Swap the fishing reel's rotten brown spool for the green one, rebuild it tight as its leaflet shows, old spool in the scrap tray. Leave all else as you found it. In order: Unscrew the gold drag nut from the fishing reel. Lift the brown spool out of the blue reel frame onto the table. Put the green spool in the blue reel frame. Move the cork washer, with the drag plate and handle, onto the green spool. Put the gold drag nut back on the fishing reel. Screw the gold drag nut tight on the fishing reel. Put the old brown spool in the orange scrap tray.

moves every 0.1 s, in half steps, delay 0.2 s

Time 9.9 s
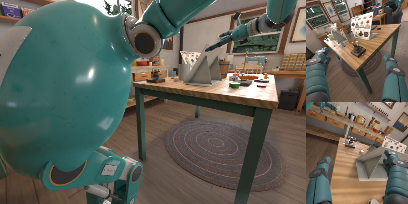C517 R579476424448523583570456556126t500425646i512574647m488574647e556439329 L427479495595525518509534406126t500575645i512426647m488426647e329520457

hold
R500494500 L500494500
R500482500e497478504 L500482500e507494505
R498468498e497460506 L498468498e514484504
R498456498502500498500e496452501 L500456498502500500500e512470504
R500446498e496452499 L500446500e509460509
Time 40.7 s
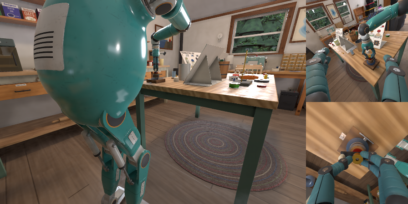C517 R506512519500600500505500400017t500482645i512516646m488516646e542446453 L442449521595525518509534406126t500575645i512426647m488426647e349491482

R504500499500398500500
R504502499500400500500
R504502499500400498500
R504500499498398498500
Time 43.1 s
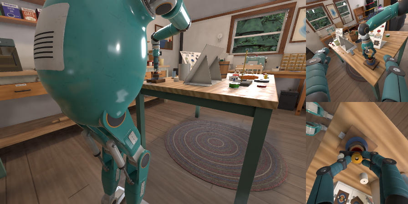C517 R506511519500600500514500599024t500478645i512520646m488519646e542446453 L442449521595525518509534406126t500575645i512426647m488426647e349491482

R498500500500608500500m500502500
R500502500502608500500
R500502500502608500500i500501500
R500502500500608502500
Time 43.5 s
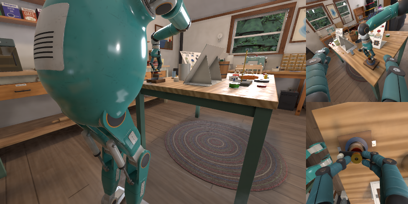C517 R506511518500600500582500557025t500477644i512520646m488519645e542446453 L442449521595525518509534406126t500575645i512426647m488426647e349491482

R500502502500606502500m500502501
R500502502500606500500
R500502502500608500500m500503501
R500502500502608500500t500498501
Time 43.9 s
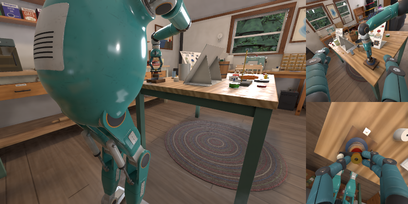C517 R506511518500600500598500479025t500477644i512520646m488520645e542446453 L442449521595525518509534406126t500575645i512426647m488426647e349491482

R500502500502608500500i500502500
R502502502500608500500t500497501m500502501
R502502502500610500500
R502502502500608500500
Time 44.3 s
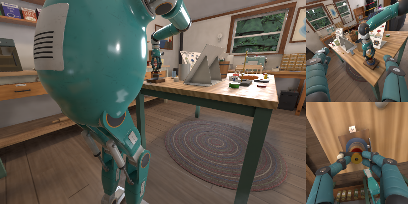C517 R506511518500600500551500414026t500477645i512520645m488520646e542446453 L442449521595525518509534406126t500575645i512426647m488426647e349491482

R504502501502608502500
R504502501502608500500
R504502501500608500500t500496501i500501501
R504502501500608500500m500501500
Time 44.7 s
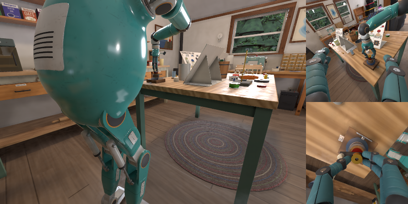C517 R506511518500600500471500404026t500478644i512521645m488521646e542446453 L442449521595525518509534406126t500575645i512426647m488426647e349491482

R504502501500608500500m500500499
R504502501500608500500
R504502501500608500500t500500502i500498501m500497501
R504502501502608500500t500502501i500497501
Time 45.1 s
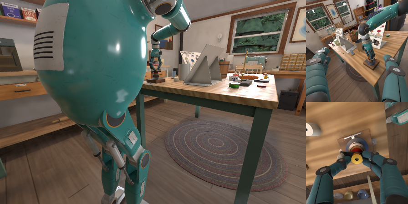C517 R506511519500600500411500455026t500477645i512521646m488521646e542446453 L442449521595525518509534406126t500575645i512426647m488426647e349491482

R502502500502602500500t500503501i500496501
R502500498500562502500t500505500i500495500m500495500
R500500498500522500500t500505500i500494500m500494500
R500500500500504500500t500501500i500498500m500499500
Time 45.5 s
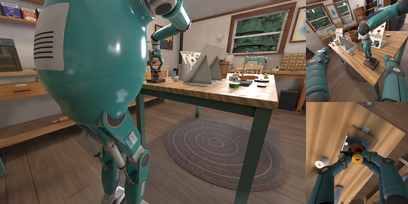C517 R506511519500600500404500529022t500480646i512518647m488519647e542446453 L442449521595525518509534406126t500575645i512426647m488426647e349491482

Rt500505498i500495498m500495498
R500500500500498500500t500510495i500492496m500492496
Rt500514494i500489495m500489495
Rt500513495i500490496m500490496
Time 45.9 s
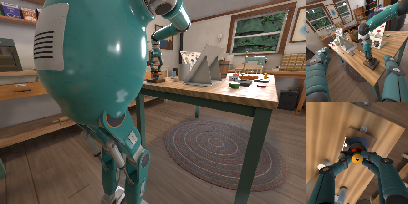C517 R506511519500600500406500533018t500481646i512517647m488517647e542446453 L442449521595525518509534406126t500575645i512426647m488426647e349491482

Ri500490496
hold
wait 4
R500498500500456500500
R500498500500412500500
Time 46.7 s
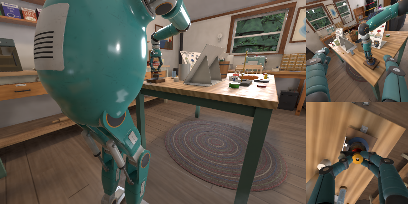C517 R506511519500600500405500533016t500482645i512516646m488516646e542446453 L442449521595525518509534406126t500575645i512426647m488426647e349491482

R500498500500398500500
R500498498498396498500
R500498498498396498500
R500498498498394500500
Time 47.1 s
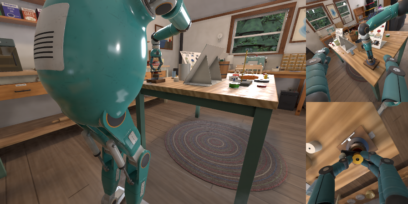C517 R506511519500600500404500471016t500482645i512516646m488516646e542446453 L442449521595525518509534406126t500575645i512426647m488426647e349491482

R500498498500394500500
R500498498500396500500
R500498498500396498500
R502498498500396498500
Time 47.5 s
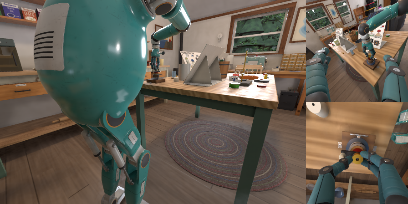C517 R506511519500600500454500411016t500482645i512516646m488516646e542446453 L442449521595525518509534406126t500575645i512426647m488426647e349491482

R503498496498396498500
R503498496498396498500
R502498498498396500500
R504498499500396500500
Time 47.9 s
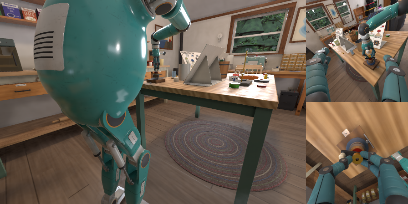C517 R506511519500600500531500405016t500482645i512515646m488515646e542446453 L442449521595525518509534406126t500575645i512426647m488426647e349491482

R504498499500396498500
R504498499500396498500
R504498499498396498500
R504498499498396498500
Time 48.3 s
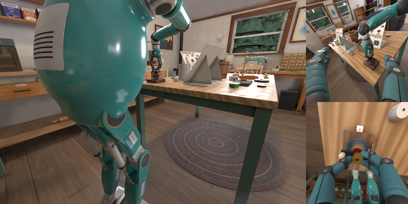C517 R506511519500600500590500456016t500482645i512515646m488515646e542446453 L442449521595525518509534406126t500575645i512426647m488426647e349491482

R504498501500396500500
R504498501500396500500
R504498501500396498500
R504498501500396498500
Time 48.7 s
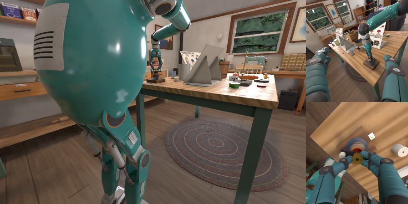C517 R506511518499600500594501533016t500482645i512515646m488515646e542446453 L442449521595525518509534406126t500575645i512426647m488426647e349491482

R504498501500396498500
R504496501500404498500
R502490502500440500500
R502480502500480500500
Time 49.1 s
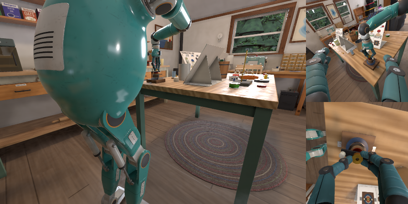C517 R506511518500600500543500590016t500482645i512515646m488515646e542446453 L442449521595525518509534406126t500575645i512426647m488426647e349491482

R502468502
R502460500500500500500t500514494i500491497m500493498
R500470498t500507498i500494499m500495499
R500476500i500496500m500496500
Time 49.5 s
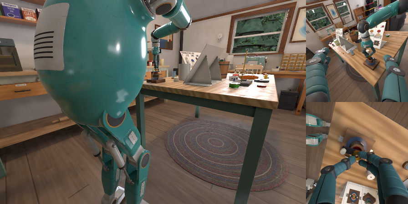C517 R506506519500600500526500597001t500491642i512509644m488509644e542444453 L442449521595525518509534407126t500575645i512426647m488426647e349491482

R500484500t500493505i500504503m500503503
Rt500496505i500501503m500501503
Rm500500503
Rt500502501i500498501m500497501
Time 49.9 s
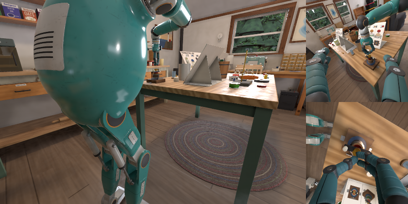C517 R506502518500600500526500597000t500492643i512507645m488508645e542441453 L442449521595525518509534406126t500575645i512426647m488426647e349491482

Rt500503500m500498500
Rt500506498i500496499m500496498
Rt500510496i500492497m500492497
R500502502t500512494i500490496m500490496
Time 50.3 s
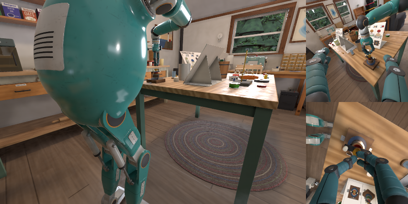C517 R506502518500600500526500597000t500493645i512507646m488506647e542441453 L442449521595525518509534406126t500575645i512426647m488426647e349491482

Rm500491496
Rt500510495
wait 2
R500500500500544500500t500506497i500496498m500496498
R500500500500586500500t500492500i500508500m500508500
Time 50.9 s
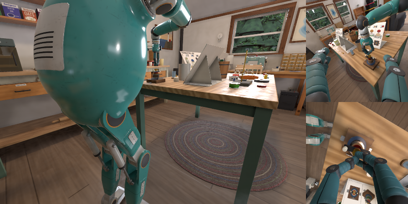C517 R506502519500600500526500597000t500497644i512503645m488503645e542441453 L442449521595525518509534406126t500575645i512426647m488426647e349491482

R500498500500600500500t500478501i500522501m500522501
R500498500502602500500t500473502i500526501m500526501
R500500500502602500500
R502500500500600500500
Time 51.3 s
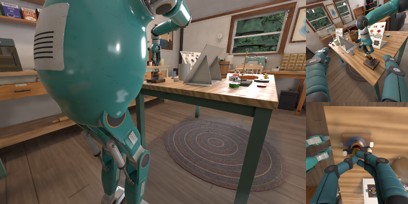C517 R506502519500600500570500571001t500490644i512509645m488509645e542441453 L442449521595525518509534406126t500575645i512426647m488426647e349491482

R500500500500600502500
R500500500502602500500
R500500500500602500500
R500500500500602500500
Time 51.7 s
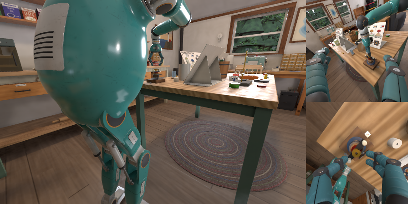C517 R506502519500600500600500502043t500469646i512530647m488530646e542441453 L442449521595525518509534406126t500575645i512426647m488426647e349491482

R500500500502602500500
R500500500502600500500
R500500500500600502500
R500500500500602502500
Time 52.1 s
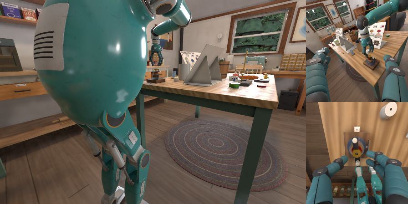C517 R506502519500600500572500430044t500469646i512530646m488530646e542440453 L442449521595525518509534406126t500575645i512426647m488426647e349491482

R500500500500602500500
R500500500500602500500
R500500500502602500500
R500500500502602500500
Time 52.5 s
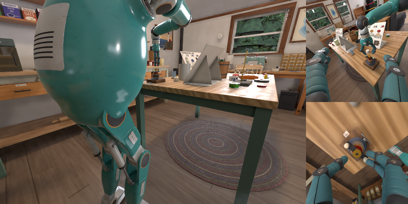C517 R506502519500600500503500400044t500469646i512530646m488530646e542440453 L442449521595525518509534406126t500575645i512426647m488426647e349491482

R500500500500600500500
R500500500500602502500
R500500500500602502500
R500500500500602500500
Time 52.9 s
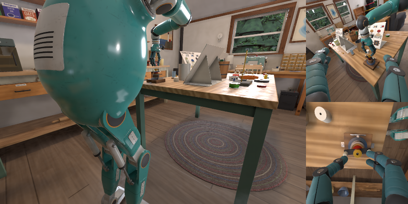C517 R506502519500600500432500427044t500469646i512530646m488530646e542439453 L442449521595525518509534406126t500575645i512426647m488426647e349491482

R500500500500602500500
R500500500502602500500
R500500500502600500500
R500502498500594500500
